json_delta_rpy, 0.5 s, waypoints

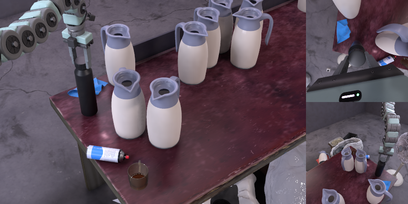R 558 436 270, 0 0 -100, 50 -87 0, 57. Base. Camera 84 -887 1291, 39 63 -67, 85 -53 -2

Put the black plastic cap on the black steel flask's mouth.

{"arm": {"position": {"x": -0.7, "y": -0.3, "z": -3.0}, "rotation": {"roll": 0.2, "pitch": 0.1, "yaw": -20.5}, "grip": 0.43}, "base": {"forward": -0.1, "left": 0.0, "turn_left": 0.0}}
